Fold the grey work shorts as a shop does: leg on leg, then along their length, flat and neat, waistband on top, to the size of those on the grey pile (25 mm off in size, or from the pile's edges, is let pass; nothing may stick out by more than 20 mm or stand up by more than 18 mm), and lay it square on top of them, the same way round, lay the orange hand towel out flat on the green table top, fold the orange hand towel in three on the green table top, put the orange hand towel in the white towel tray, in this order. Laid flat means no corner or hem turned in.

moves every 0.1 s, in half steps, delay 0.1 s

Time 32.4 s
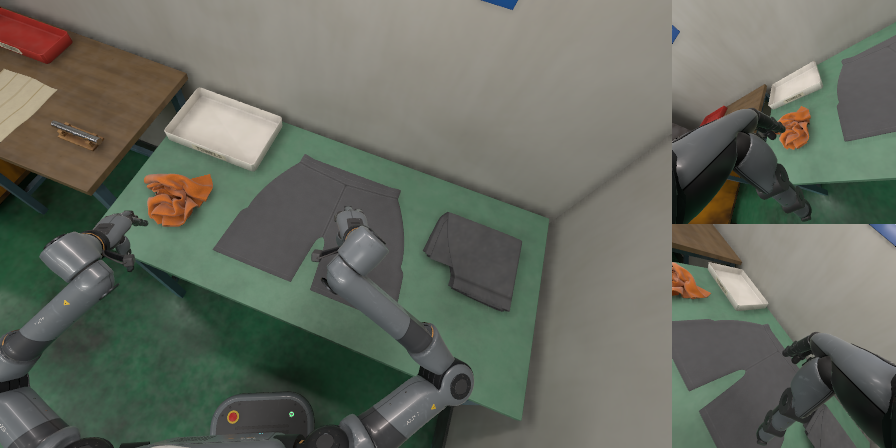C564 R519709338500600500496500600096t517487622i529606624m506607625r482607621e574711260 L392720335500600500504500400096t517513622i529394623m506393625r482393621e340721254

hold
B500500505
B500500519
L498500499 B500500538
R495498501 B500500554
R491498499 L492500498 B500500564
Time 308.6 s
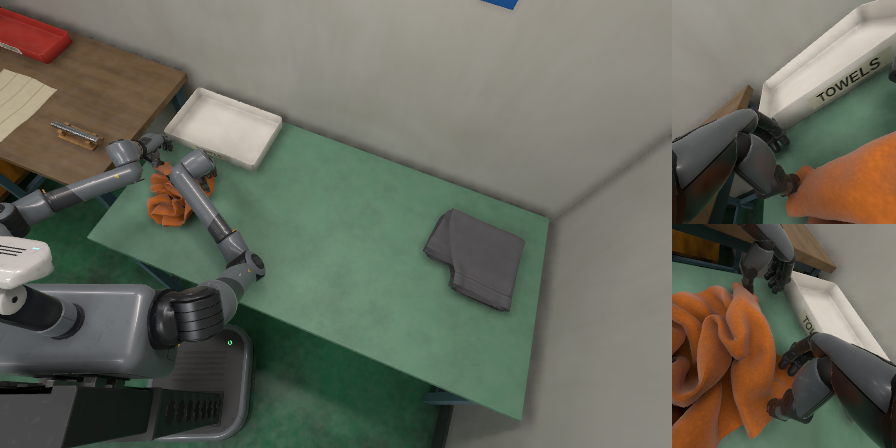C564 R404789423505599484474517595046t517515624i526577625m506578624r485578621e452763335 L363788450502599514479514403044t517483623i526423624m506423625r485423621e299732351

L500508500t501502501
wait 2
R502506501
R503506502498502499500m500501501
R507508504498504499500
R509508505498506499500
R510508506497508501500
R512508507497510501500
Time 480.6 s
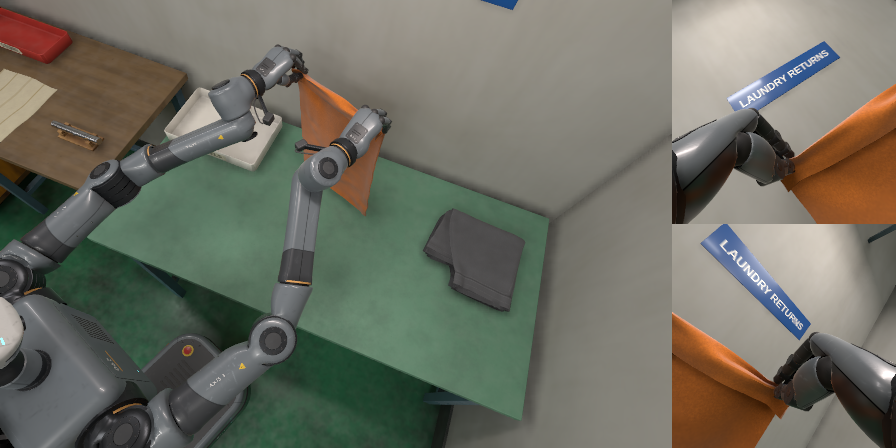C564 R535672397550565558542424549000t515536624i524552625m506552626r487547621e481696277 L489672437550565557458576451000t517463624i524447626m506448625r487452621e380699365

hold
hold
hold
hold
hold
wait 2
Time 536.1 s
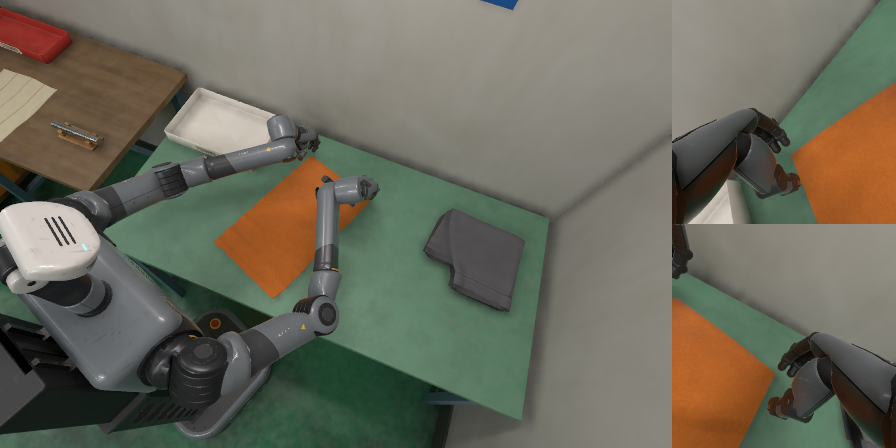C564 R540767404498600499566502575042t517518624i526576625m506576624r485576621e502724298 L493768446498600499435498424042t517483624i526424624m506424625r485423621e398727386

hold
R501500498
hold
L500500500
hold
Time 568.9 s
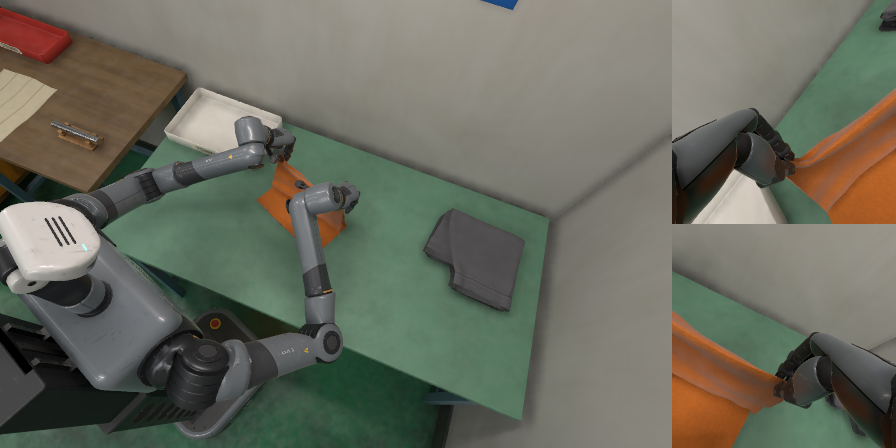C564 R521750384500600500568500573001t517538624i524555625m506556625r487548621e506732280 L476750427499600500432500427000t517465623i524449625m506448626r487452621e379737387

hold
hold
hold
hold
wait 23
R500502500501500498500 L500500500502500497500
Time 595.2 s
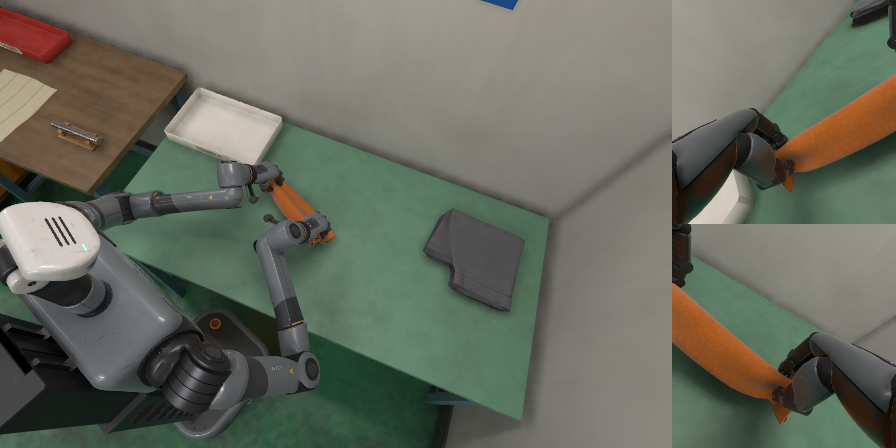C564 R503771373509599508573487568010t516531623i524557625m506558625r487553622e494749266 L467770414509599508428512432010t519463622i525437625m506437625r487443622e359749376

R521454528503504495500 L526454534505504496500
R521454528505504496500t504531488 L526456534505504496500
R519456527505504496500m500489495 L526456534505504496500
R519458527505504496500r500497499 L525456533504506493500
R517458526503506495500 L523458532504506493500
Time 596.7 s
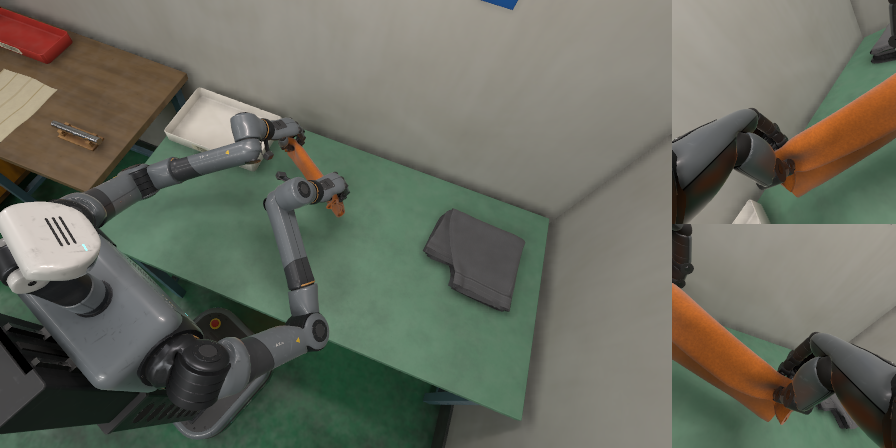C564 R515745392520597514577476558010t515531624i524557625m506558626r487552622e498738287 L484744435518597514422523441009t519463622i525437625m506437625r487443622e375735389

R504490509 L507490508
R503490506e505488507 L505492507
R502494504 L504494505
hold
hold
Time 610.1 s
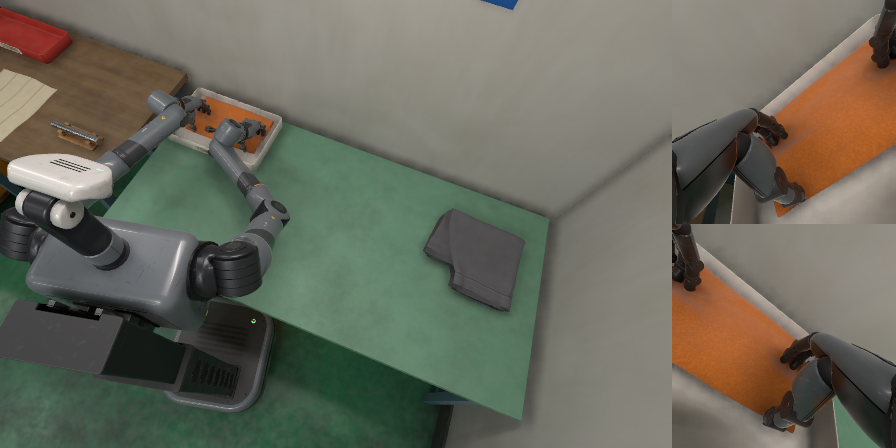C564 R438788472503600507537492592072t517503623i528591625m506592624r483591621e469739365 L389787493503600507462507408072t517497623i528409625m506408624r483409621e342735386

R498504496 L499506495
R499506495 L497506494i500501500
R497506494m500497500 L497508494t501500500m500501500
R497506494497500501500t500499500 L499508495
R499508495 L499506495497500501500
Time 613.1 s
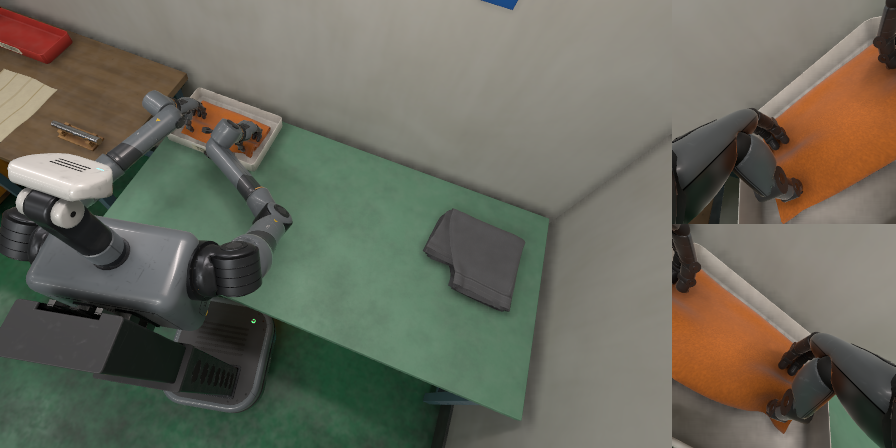C564 R436784468502600505537494593048t517514624i526578625m506579625r485573621e471741363 L387783489502600505462505408055t517490623i527419625m506417624r485424621e337737383

R498466499t500497500i500504500m500503500r499509500 L501466498t500505500i501492500m500494500r499487500
R499466497t500492500i501510500m500510500r499513500 L499466497t500508500i501490500m500492500r499486500
R499474497t500489500i501512500m500512500r499514500 L498476499r499490500
Rr499510500 L500488500i500497500
Lt500501500
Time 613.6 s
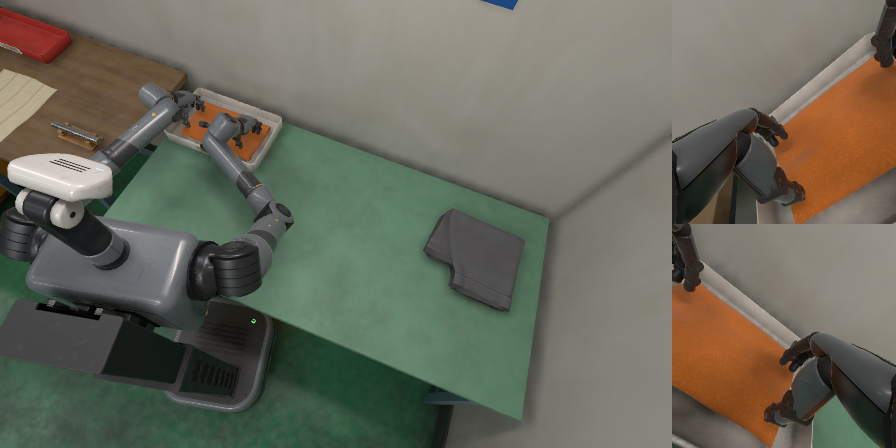C564 R436777467502600505537494593069t516504624i527589625m506590625r484588621e472740364 L386776488502600505462505408071t517497623i528409625m506410624r484410621e336735384

hold
R500498500r500501500 L500498500
R498490499 L500492500
R498482499 L500482500
R499478497 L499476497
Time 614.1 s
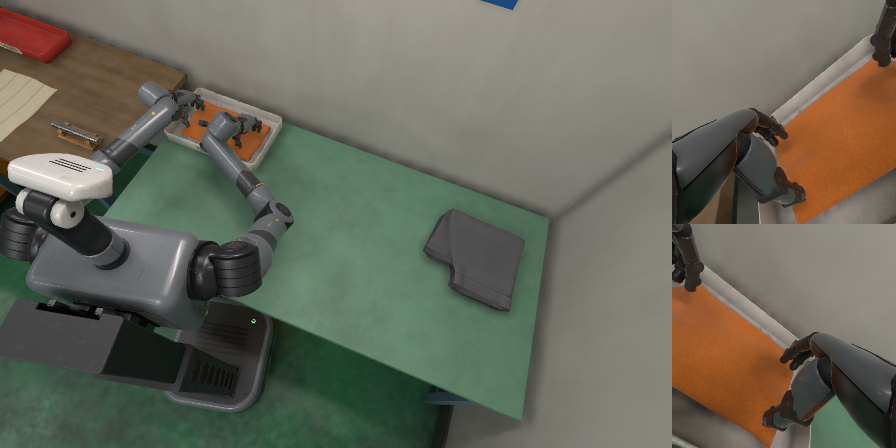C564 R435775467502600505537494593072t516502624i528590625m506591624r483591621e472739364 L387774488502600505462505408072t517498623i528409625m506410624r484409621e336735384

R499476497 L499474497
R498472496 L498472496
R499468495 L499468495
R500466493 L498468492500498500500
R501466491498500499500 L498466492
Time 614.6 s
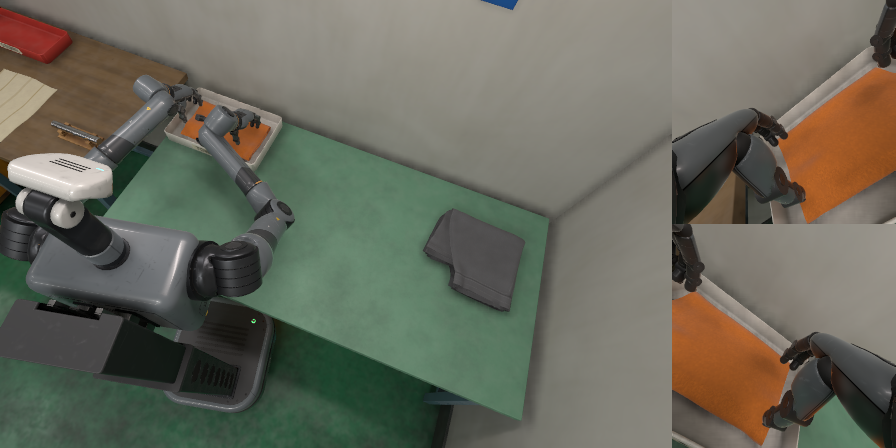C564 R435767466502600505537494593072t516502624i528590625m506591624r483591621e473738365 L386766487502600505463505407072t517498623i528409625m506410624r484409621e334734384

R499468486498498499500 L495466485500498500500
R502468480498496499500 L493466477498498499500
R506468466500496500500 L489468463497496501500
R509468452500494500500 L487466451497496501500
R512470440497494501500 L487466439499496502500
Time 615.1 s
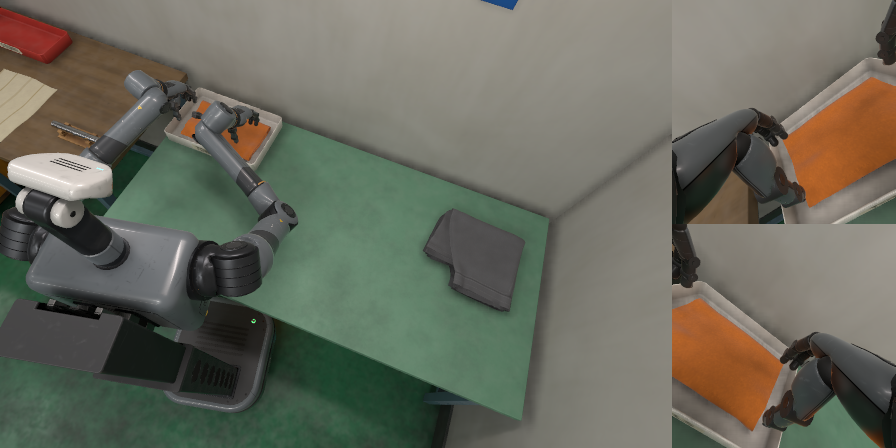C564 R436758457502600505533495594072t516502624i528590625m506591624r483591621e477740362 L383756478502600504466505406071t517498623i528409625m506410624r484409621e328735381

R514472432497494501500e536518470 L487470430499494502500
R518474425498494499500 L488476426497494501500
R519478423498492499500 L490482425497496501500
R521484429497492501500 L496486428497496501500
R520488433497494501500 L500490433497494501500
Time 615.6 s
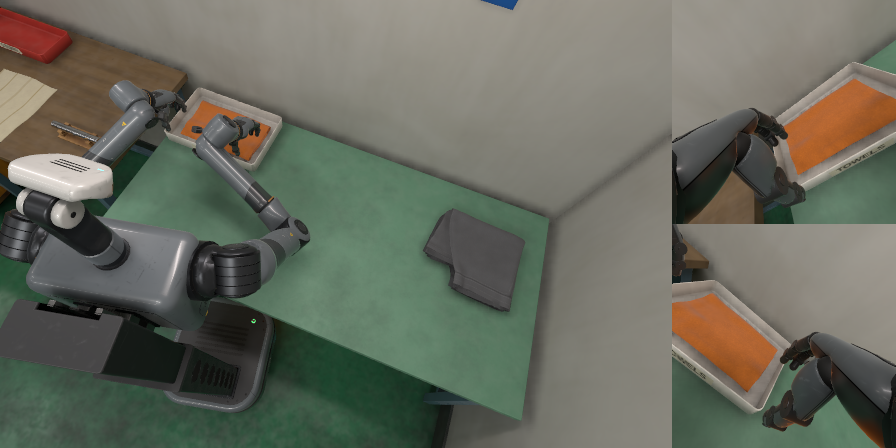C564 R440753439501600504528496596072t516502624i528590625m506591624r483591621e486746352 L380751460501600504470504405071t517498623i528409625m506410624r484409621e320741371

R524492440496494500500 L501492436497494501500
R525492445496492500500 L501494438497494501500
R526494451496492500500 L502496441496494500500
R527496453 L502496445e487506479
R527496458497496501500 L502496453497496501500e488504481
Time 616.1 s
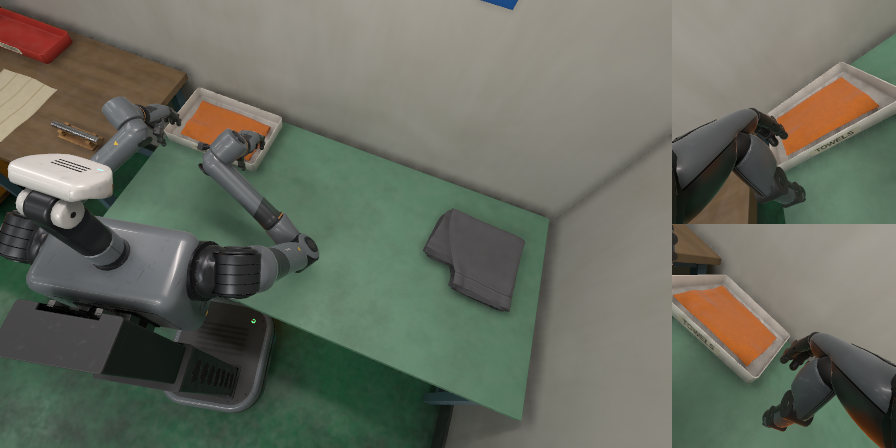C564 R447750423500600502522498598072t516502624i528590625m506591624r483591621e492749342 L380749443501600502475502403071t517498623i528409625m506410624r484409621e316744364

R524496463497494501500 L503498455496496502500
R523498469 L504500461497496501500
R522500474498498499500 L502500464
R519500476498498499500e519498479 L501500470497498501500
R515498479498496499500 L501500475499498502500
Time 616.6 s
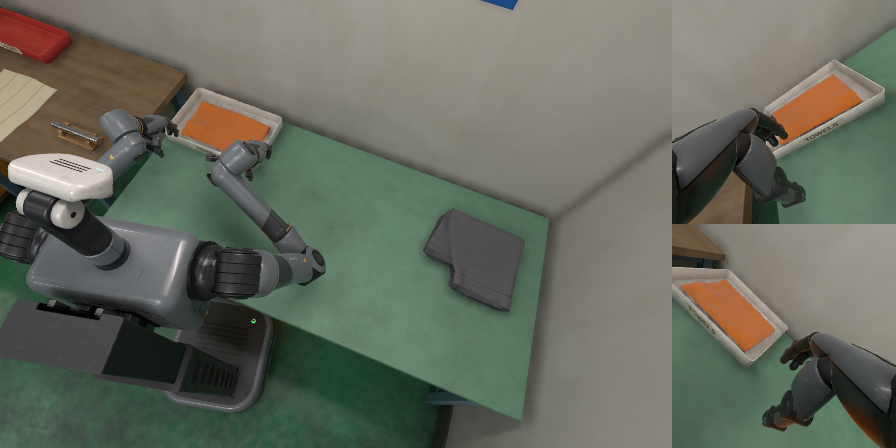C564 R453750415500600501519499598072t516502624i528590625m506591624r483591621e497750334 L381749433500600500478500402071t517498623i528409625m506410624r484409621e314746359

R515500483 L501500478500498500500
R513500486499498502500 L502498480500498500500
R508500491 L500500488
L500500496
R500500500
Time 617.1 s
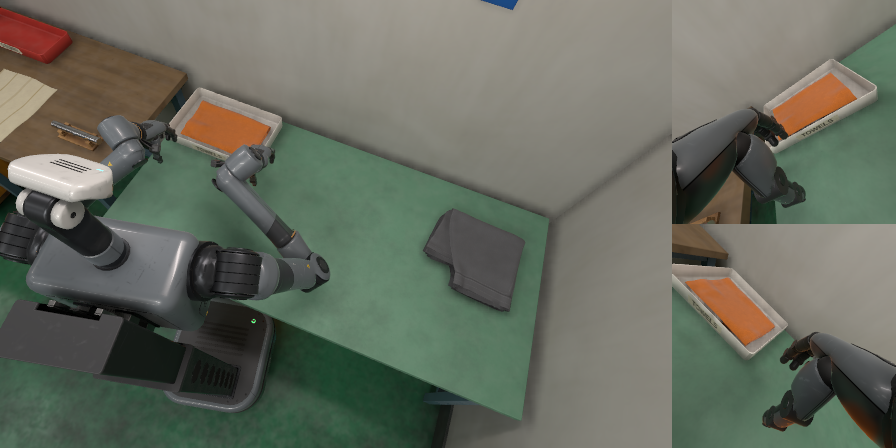C564 R455750413500600500517500599072t516502624i528590625m506591624r483591621e499750330 L381749429500600501479501402071t517498623i528409625m506410624r484409621e313747357

hold
hold
hold
hold
hold
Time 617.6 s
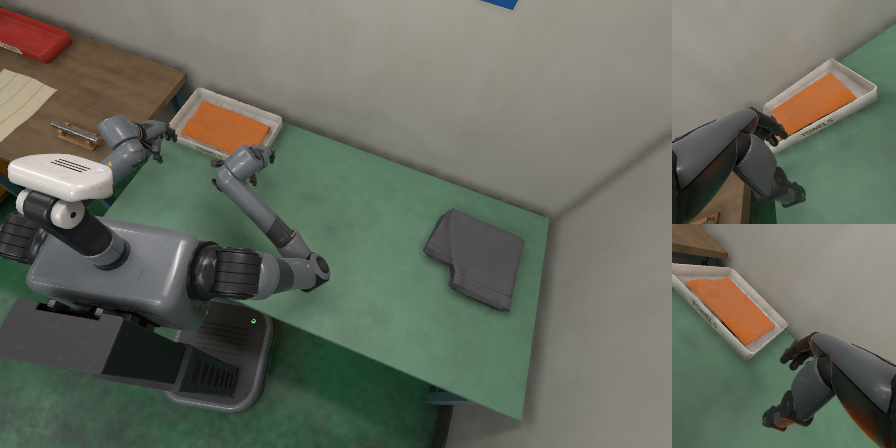C564 R455750413500600500517500598072t516502624i528590625m506591624r483591621e499750330 L381749429500600501479500402071t517498623i528409625m506410624r484409621e314747358

hold
hold
hold
hold
hold
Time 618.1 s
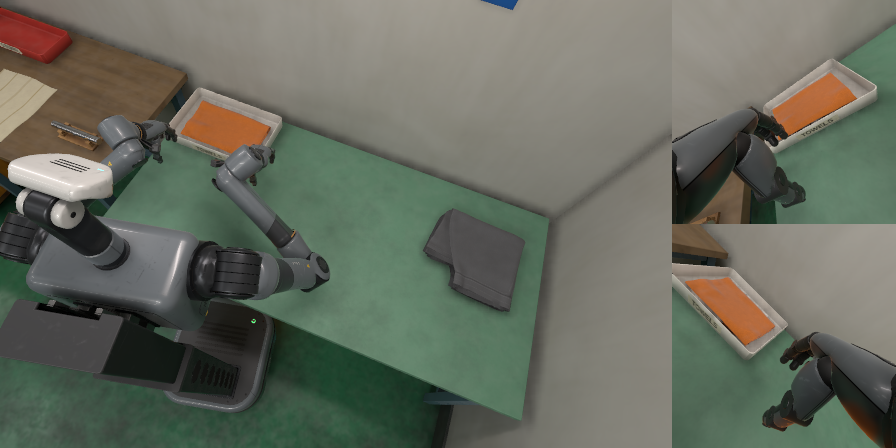C564 R455750413500600500517500598072t516502624i528590625m506591624r483591621e499750330 L381749430500600501479500402071t517498623i528409625m506410624r484409621e314747358

done
